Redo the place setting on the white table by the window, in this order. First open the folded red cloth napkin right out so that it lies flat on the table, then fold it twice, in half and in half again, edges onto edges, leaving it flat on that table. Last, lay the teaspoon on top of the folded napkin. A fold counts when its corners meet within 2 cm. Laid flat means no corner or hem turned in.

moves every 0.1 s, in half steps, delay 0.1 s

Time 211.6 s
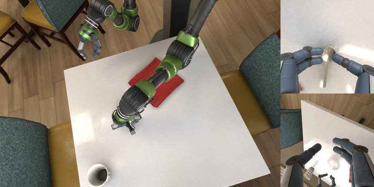C567 R413694382478588459570544557027t500477646i512521647m488521647e456724459 L460716302502600501410502456018t500518628i512483630m488483630e521691375

R502462502e500464500 Le503474506
R502458502e500460500 Le505470507
R502454502e500456500 Le505468507
R502452502e500452500 Le505464507
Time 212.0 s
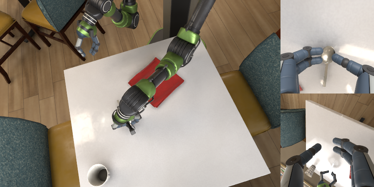C567 R413687382478588459570544557027t500477646i512521647m488521647e456718459 L460716302502600501410502456018t500518628i512483631m488483631e522686377

R502448502e500450500 Le505462507
R502448502e498448498 Le505460507
R500446502e499448496 Le505460507
R500444500e497448496 Le503458506
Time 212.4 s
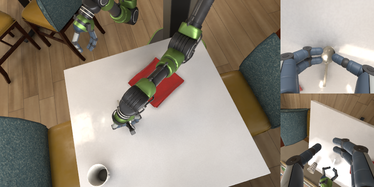C567 R414678382478589459570544557027t500477646i512521647m488521647e456709459 L460716302502600501410502456018t500518628i512483631m488483631e523680378

R500442500e499446496 Le503456504
R502444500e498446498 Le503454504
R502446502e500446498 Le503454504
R502448502e500448500 Le501454504
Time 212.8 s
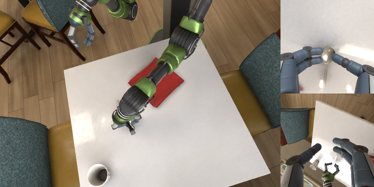C567 R413669382478589459570544557027t500477646i512521647m488521647e456699458 L460716302502600501410502456018t500518628i512483631m488483631e524672379

R502448502e500450500 Le502452502
R502452502e502450502 Le500450502
R502456502e501452504 Le500450500
R502460502e501458504 L502496502e500456500
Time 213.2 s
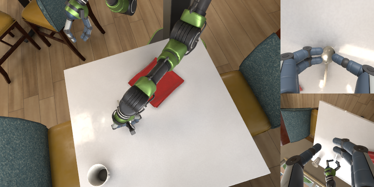C567 R414660382478589459570544557027t500477646i512521647m488521647e456690459 L460716302502600501410502456018t500518628i512483631m488483631e525664380

R502464502e500464500 Le498462500
R502470502e498470498 Le498468498
R500474502e498476498 Le498472498
R500480500e498480498
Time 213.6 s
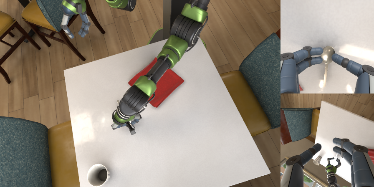C567 R414655382478589459570544557027t500477646i512521647m488521647e456685459 L460716302502600501410502456018t500518628i512483631m488483631e525659380

R500484502e498486498
R502490502
hold
hold
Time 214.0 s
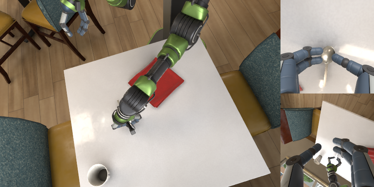C567 R413653382478589459570544557027t500477646i512521647m488521647e456683459 L460716302502600501410502456018t500518628i512483631m488483631e525657380

R528532488506500497500
R554568473511500491500
R576594462518500488500
R582596461518500488500
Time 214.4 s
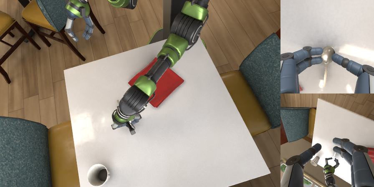C567 R419660379480591463571539558027t500477646i512521647m488521647e459684460 L460716302502600501410502456018t500518628i512483631m488483631e525657380

R582594463518500488500
R579590464518500486500
R577586466518498486500
R575580468520498487500
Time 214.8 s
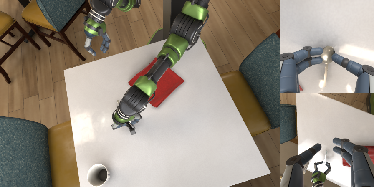C567 R435679372488596475574525563027t500477646i512521647m488521647e465685462 L460716302502600501410502456018t500518628i512483631m488483631e525657380

R572574471520500487500
R570568473518500486500
R568562475518500486500
R568560477518500486500 Li500503498m500503498
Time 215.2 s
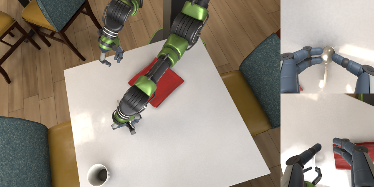C567 R446691368495599486575513565027t500477646i512521647m488521647e467685460 L460716302502600501410502456018t500518628i512483631m488483631e525657380

R567556479518500486500
R565552481518498486500
R563548484518498486500
R562546486518500486500
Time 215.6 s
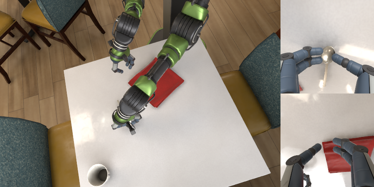C567 R460702364504600499575498566027t500477646i512521647m488521647e470682455 L460716302502600501410502456018t500518628i512483630m488483631e525657380

R560540490518500486500
R556534491518500486500
R537520495
R518510498507500495500
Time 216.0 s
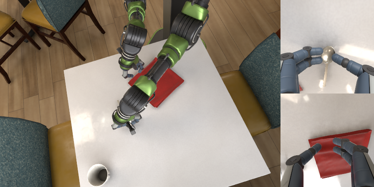C567 R469709362511599510575485565027t500477646i512521647m488521647e472680450 L460716302502600501410502456018t500518628i512483630m488483631e525657380

hold
hold
hold
R500498502
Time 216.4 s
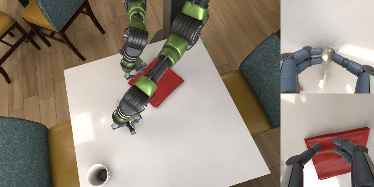C567 R470709362512599511574484565027t500477646i512521647m488521647e472680449 L460716302502600501410502456018t500518628i512483630m488483631e525657380

hold
hold
hold
R497508496495514507500
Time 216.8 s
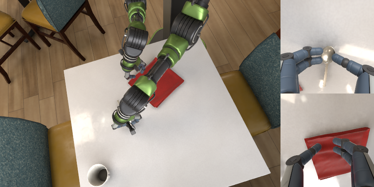C567 R470709362512599511574484565027t500477646i512521647m488521647e472680449 L460716302502600501410502456018t500518628i512483630m488483631e525657380

R493518489490526515500
R492526487488530517500
R490526487488526515500
R489526492493516509500
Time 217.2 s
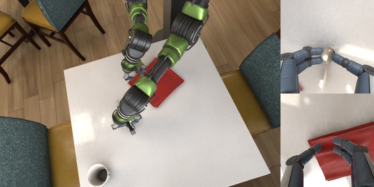C567 R468713360505600503584494553027t500478646i512521647m488521647e473680450 L460716302502600501410502456018t500518628i512483630m488483631e525657380

R486524496
R488520500498504502500
R492516501
R496510501
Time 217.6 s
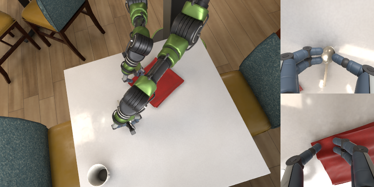C567 R466717359503600502587497550027t500478646i512521647m488521647e473680451 L460716302502600501410502456018t500518628i512483630m488483631e525657380

R498504502
R500494502
R501484504
R503474504
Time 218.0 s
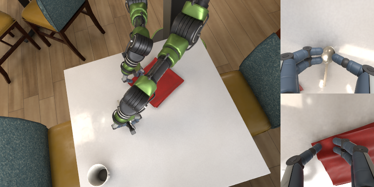C567 R466717359503600501587497550026t500478645i512521647m488521647e473681451 L460716302502600501410502456018t500518628i512483630m488483631e525657380

R509466507
R517460512
R522458517
R517470512
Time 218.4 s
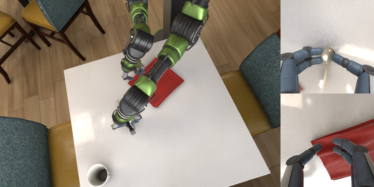C567 R468710360503600501587497550026t500478646i512521647m488521647e474680451 L460716302502600501410502456018t500518628i512483630m488483631e525657380

hold
hold
R500498502
hold
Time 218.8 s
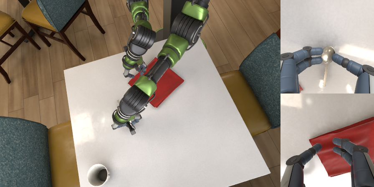C567 R469708361503600501587497550026t500478646i512521647m488521647e474680450 L460716302502600501410502456018t500518628i512483630m488483631e525657380

R499492504 L501494504500498500500
R490466511496496501500 L503486506
R477438519493494505500 L509476511500496500500
R462420529489492507500 L516470518500494498500
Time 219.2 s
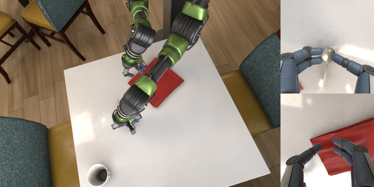C567 R468704362502600499586499551026t500478646i512521647m488521647e474681451 L460714303502600501411502455018t500518628i512483630m488483631e525658381

R451416538489492509500 L525472528500492498500
R439418546489490509500 L535476539500492500500
R433422551491490509500 L546482551500490500500
R426430557491490509500 L553486558500490500500
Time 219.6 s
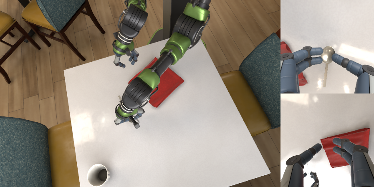C567 R458689369497600492583507556026t500478646i512521647m488521647e471683455 L466710309502600501413502451018t500518628i512483630m488483631e530666387

R424436558491492509500 L557490560500490498500
R424444556491492509500 L560494563500490498500
R426448557491492509500 L562498565500490498500
R428454555491492509500 L564500567502490500500
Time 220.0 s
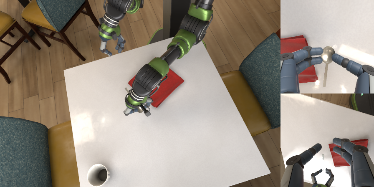C567 R444679378493599486579514560026t500478646i512521647m488521647e467684460 L476709319502600500416502446018t500518628i512483630m488483631e537675397

R428460557489490509500 L563500569502490500500
R426466557489490509500 L562498567502490500500
R430472555491492509500 L558498566500490498500
R451480538493496507500 L554500564500492498500i500503500
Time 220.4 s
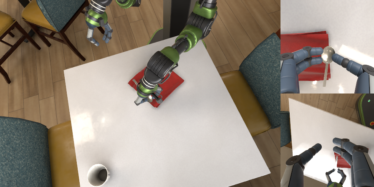C567 R431672388489597479575522563026t500478646i512521647m488521647e463686466 L487709331501600501420502440018t500518628i512483630m488483631e546683408

L551504559500492498500
L547508555
L542512548502494500500
R502500502 L531516537
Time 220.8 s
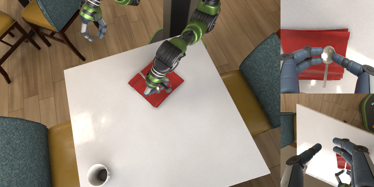C567 R428671390488597477574524563026t500478646i512521647m488521647e463687468 L495710341502600501422502437018t500518628i512483631m488483631e552687418

L521518527
L512520516
L509522511
L505516507
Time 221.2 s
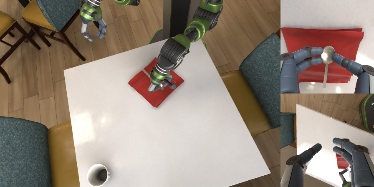C567 R428671390488597477574524563026t500478646i512521647m488521647e463687468 L498714345502600502423502437018t500518628i512483631m488483631e555688422

hold
hold
hold
L506502497500498500500
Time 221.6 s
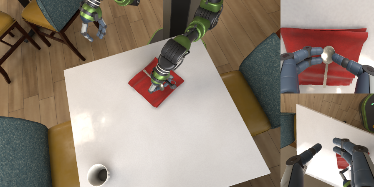C567 R428671390488597477574524563026t500478646i512521647m488521647e463687468 L498715345502600502423503437018t500518628i512483631m488483631e556688423

L513506494
L515510494500496500500
L513512496
L508514499
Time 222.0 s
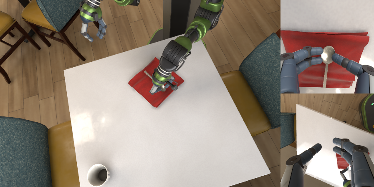C567 R428671390488597477574524563026t500478646i512521647m488521647e463687468 L500716344502600502424503435018t500518628i512483631m488483631e556688423

L506514501
L502512500
L500510500
hold
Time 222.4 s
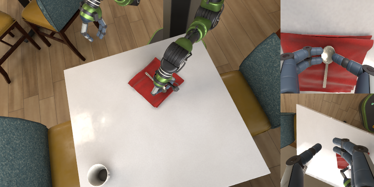C567 R428671390488597477574524563026t500478646i512521647m488521647e463687468 L501719344502600502424503435018t500518628i512483631m488483631e557688424

hold
hold
L502500502
L502504502
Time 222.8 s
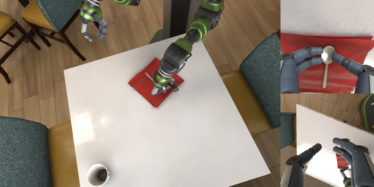C567 R428671390488597477574524563026t500478646i512521647m488521647e463687468 L501720344502600502424503435018t500518628i512483631m488483631e557688424

hold
hold
hold
Lt500497499m500502500
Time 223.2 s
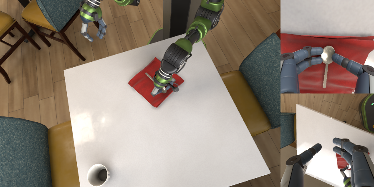C567 R428671390488597477574524563026t500478646i512521647m488521647e463687468 L501720344502600502424503435018t500518628i512483631m488483631e557688424

Lt500499500i500501500m500501500
Lt500501500i500499500m500499500
Lt500503500i500498500m500498500
Lt500504500i500496500m500496500
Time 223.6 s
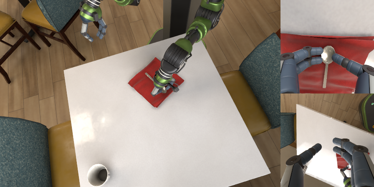C567 R428671390488597477574524563026t500478646i512521647m488521647e463687468 L501720344502600502424503435019t500519628i512482631m488482631e557688424

Lt500505500i500495500m500495500
Lt500512501i500487500m500488500
Lm500489500
Li500492499
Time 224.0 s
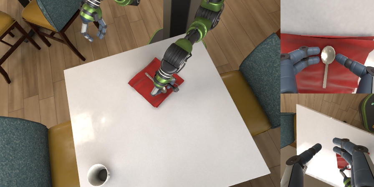C567 R428671390488597477574524563026t500478646i512521647m488521647e463687468 L501720344502600502424503435037t500528629i512474632m488474631e557688424

hold
hold
hold
hold
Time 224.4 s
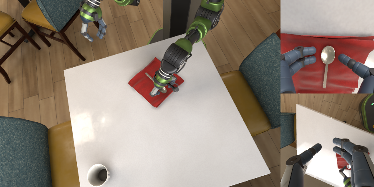C567 R428671390488597477574524563026t500478646i512521647m488521647e463687468 L501720344502600502424503435046t500532629i512469631m488469631e557688424

hold
L500482502
L502464500
L504442499
